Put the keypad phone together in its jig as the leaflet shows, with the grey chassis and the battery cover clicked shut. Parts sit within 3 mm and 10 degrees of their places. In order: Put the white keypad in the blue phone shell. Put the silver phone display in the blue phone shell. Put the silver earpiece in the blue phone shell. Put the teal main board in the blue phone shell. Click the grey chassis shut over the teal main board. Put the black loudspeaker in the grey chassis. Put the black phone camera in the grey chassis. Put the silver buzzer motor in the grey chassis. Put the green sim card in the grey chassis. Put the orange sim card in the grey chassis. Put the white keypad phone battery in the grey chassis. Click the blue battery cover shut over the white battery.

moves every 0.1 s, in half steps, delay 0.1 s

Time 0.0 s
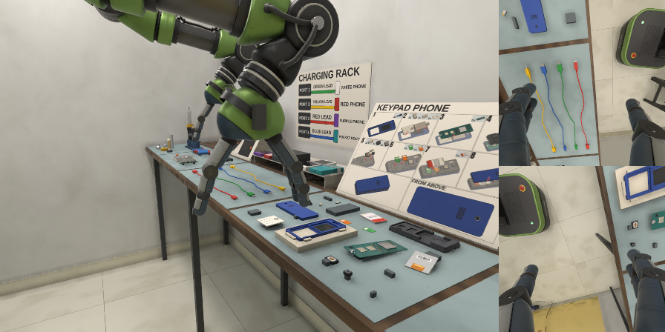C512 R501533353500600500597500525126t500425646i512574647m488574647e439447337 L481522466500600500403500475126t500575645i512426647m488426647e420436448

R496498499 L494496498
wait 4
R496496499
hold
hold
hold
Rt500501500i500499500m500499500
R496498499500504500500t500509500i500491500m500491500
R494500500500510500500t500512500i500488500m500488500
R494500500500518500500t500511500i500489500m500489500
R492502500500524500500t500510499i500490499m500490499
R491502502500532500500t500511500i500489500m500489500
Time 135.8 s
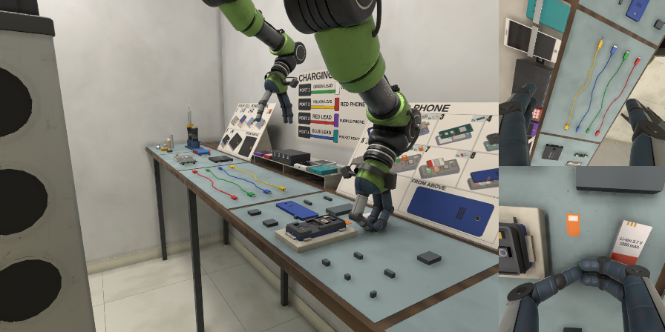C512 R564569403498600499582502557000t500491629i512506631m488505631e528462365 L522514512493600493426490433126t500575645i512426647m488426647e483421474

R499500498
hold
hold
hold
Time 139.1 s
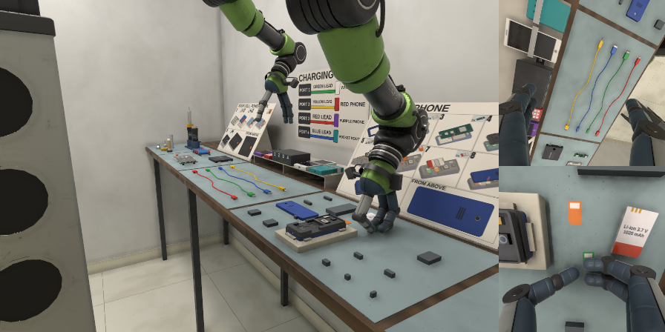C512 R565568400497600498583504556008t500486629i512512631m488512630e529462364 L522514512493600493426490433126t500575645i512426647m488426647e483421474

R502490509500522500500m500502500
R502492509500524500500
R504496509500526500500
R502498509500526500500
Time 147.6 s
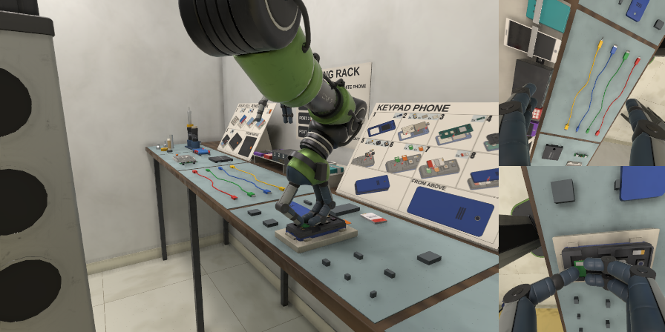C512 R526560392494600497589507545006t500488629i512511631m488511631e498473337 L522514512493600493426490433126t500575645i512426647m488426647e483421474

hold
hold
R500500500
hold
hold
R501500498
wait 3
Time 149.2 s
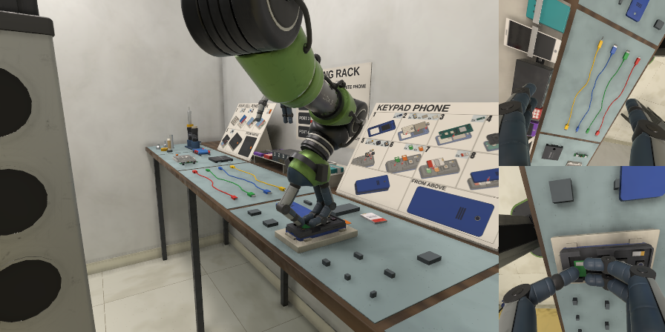C512 R527561393493600497589507545006t500488629i512511631m488511631e499473338 L522514512493600493426490433126t500575645i512426647m488426647e483421474

hold
hold
R501500498
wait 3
R498498499
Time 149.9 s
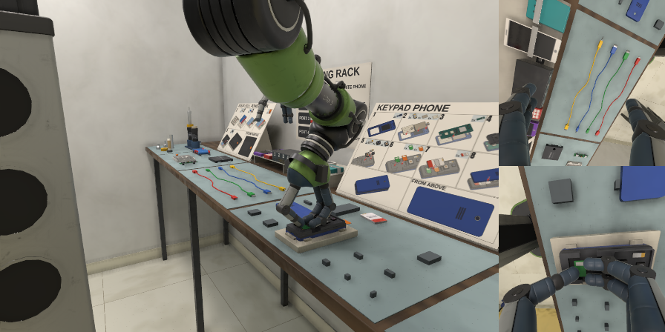C512 R527561393493600497589507545006t500488629i512511631m488511631e499473338 L522514512493600493426490433126t500575645i512426647m488426647e483421474

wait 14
R497498497
hold
hold
R498500499
hold
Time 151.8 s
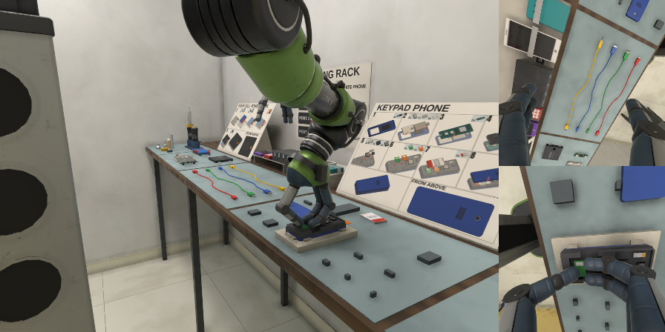C512 R526561393493600497589507545006t500488629i512511631m488511631e499473338 L522514512493600493426490433126t500575645i512426647m488426647e483421474

hold
hold
R501498498
hold
Rt500505497m500498499
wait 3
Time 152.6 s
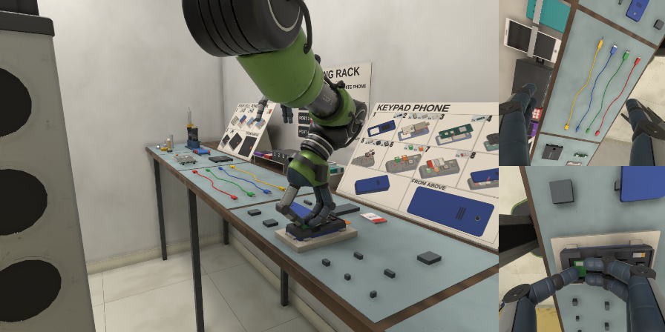C512 R527561393493600497589507545006t500488629i512511631m488511631e499473338 L522514512493600493426490433126t500575645i512426647m488426647e483421474

hold
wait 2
Rt500502499i500498499m500499500
Rt500499500i500499500m500499500
Rt500498500i500502500m500502500
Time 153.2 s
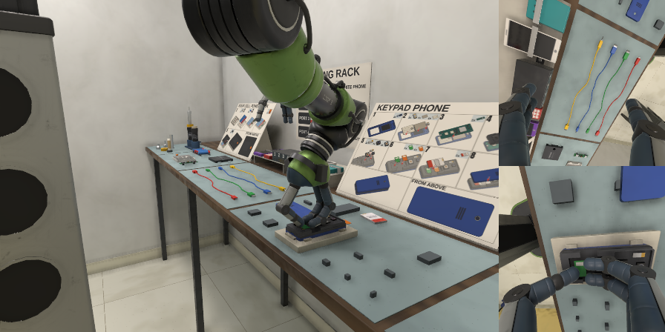C512 R527561393493600497589507545006t500488629i512511631m488511631e499473338 L522514512493600493426490433126t500575645i512426647m488426647e483421474

hold
Rt500499500m500502500
hold
hold
R500494500503500497500
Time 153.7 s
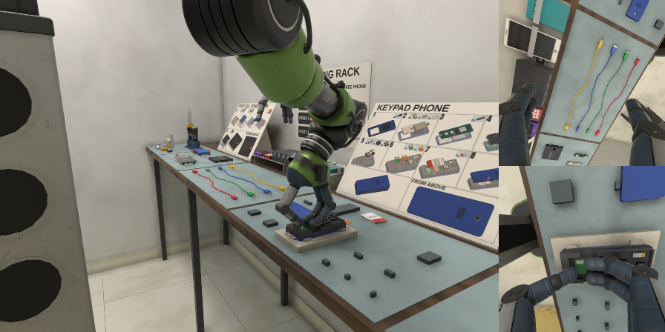C512 R527561393493600497589507545009t500487629i512513631m488513631e499473338 L522514512493600493426490433126t500575645i512426647m488426647e483421474

R504486501504500493500
R511482505505500491500
R519482512505500491500
R529486521
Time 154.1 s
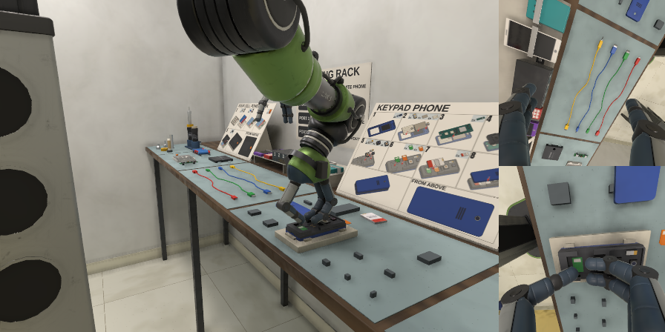C512 R528559394497600499589503545009t500487629i512513631m488513631e498473336 L522514512493600493426490433126t500575645i512426647m488426647e483421474

R541490533502500494500
R548494537
R551496540
R550496537500500500500
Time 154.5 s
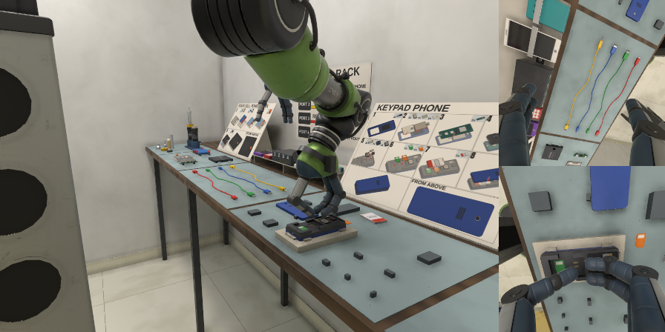C512 R535558399500600500589500545009t500487629i512513631m488513631e501473340 L522514512493600493426490433126t500575645i512426647m488426647e483421474

R550494537499500502500
R550494537
R550494537499502502500
R548496537499502502500
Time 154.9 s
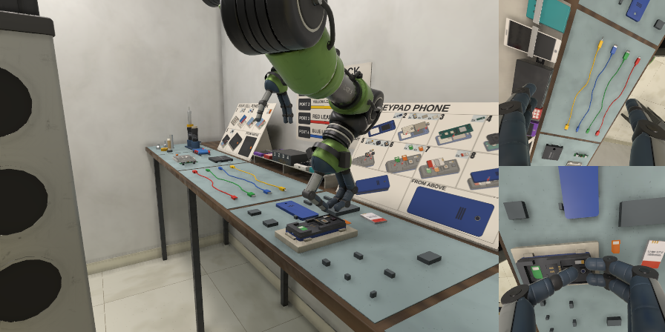C512 R543557405499600499589501545009t500487629i512513631m488513631e508472349 L522514512493600493426490433126t500575645i512426647m488426647e483421474

R548498537499500504500
R546506536499500504500
R544514534499500504500
R533528524
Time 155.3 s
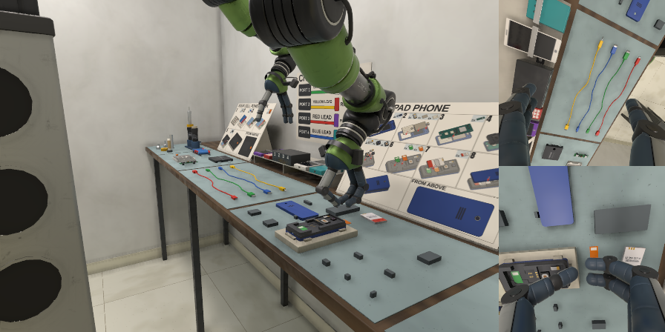C512 R551558412497600499589504545009t500487629i512513631m488513631e516468358 L522514512493600493426490433126t500575645i512426647m488426647e483421474

R520538516499500502500
R508542507
R503536503
R501526498
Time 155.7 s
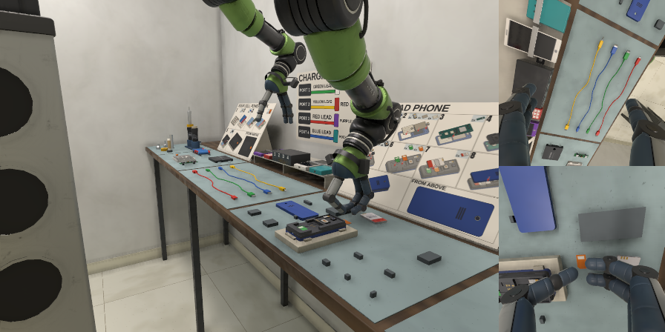C512 R555564415495600498589505545009t500487629i512513631m488513631e525462368 L522514512493600493426490433126t500575645i512426647m488426647e483421474

R499516498
R499508498
hold
R498500499
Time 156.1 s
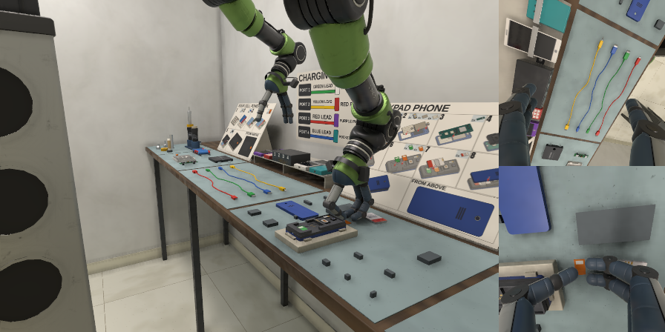C512 R555567415495600498589505545009t500487629i512513631m488513631e528459372 L522514512493600493426490433126t500575645i512426647m488426647e483421474

hold
hold
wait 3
R497496495
R495494494
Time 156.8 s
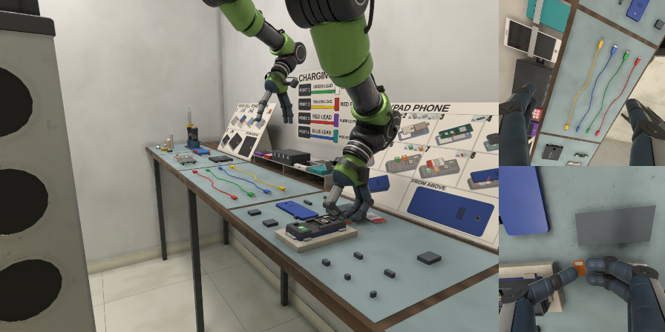C512 R555568415495600498589505545009t500487629i512513631m488513631e529458372 L522514512493600493426490433126t500575645i512426647m488426647e483421474

hold
hold
hold
hold
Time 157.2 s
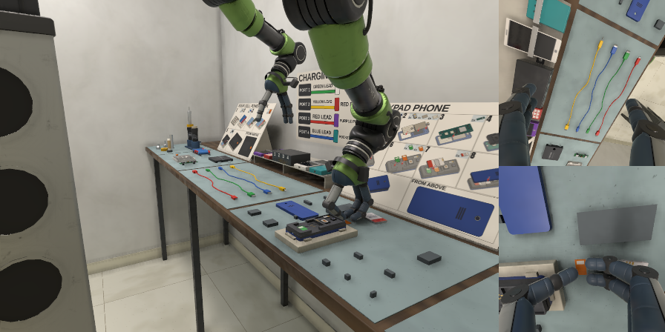C512 R555568415495600498589505545009t500487629i512513631m488513631e528459371 L522514512493600493426490433126t500575645i512426647m488426647e483421474

R499500498
R501502498
R501504498498500499500
hold
R499502498
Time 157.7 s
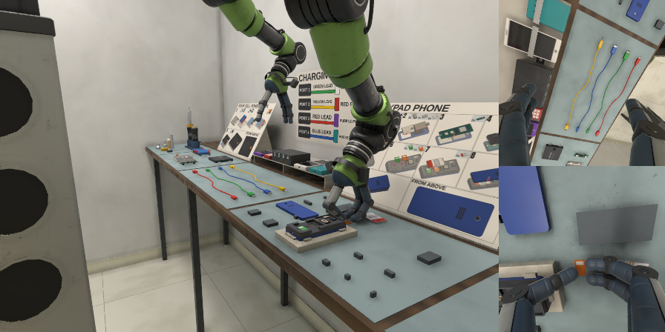C512 R555568415495600498589505545009t500487629i512513631m488513631e529458373 L522514512493600493426490433126t500575645i512426647m488426647e483421474

R497502497
R497502497
hold
hold
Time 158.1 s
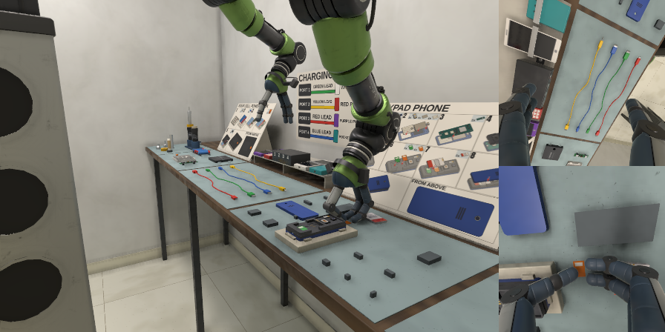C512 R555569415496600497589505545009t500487629i512512630m488512630e531457375 L522514512493600493426490433126t500575645i512426647m488426647e483421474

R497498497
hold
Rt500499501
hold
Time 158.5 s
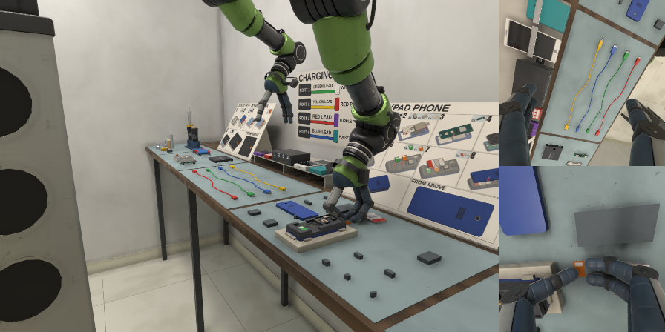C512 R555569415496600497589505545009t500487629i512512630m488512630e531456375 L522514512493600493426490433126t500575645i512426647m488426647e483421474

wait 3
Rt500504500i500495500m500495500
hold
R497500497t500505500
Rt500501499i500499499m500499499
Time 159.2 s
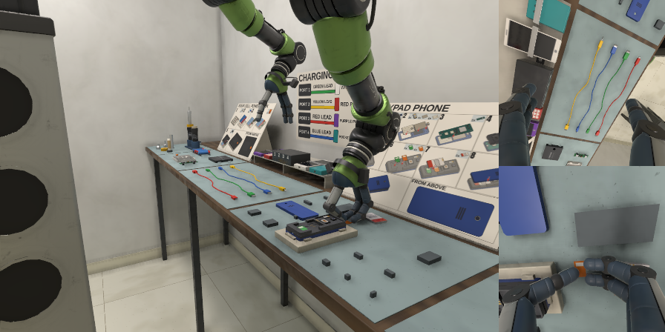C512 R555569415496600497589505545006t500488629i512510631m488510631e531457375 L522514512493600493426490433126t500575645i512426647m488426647e483421474

Rt500503498i500498498m500498498
R497500497m500497498
R497498497
hold
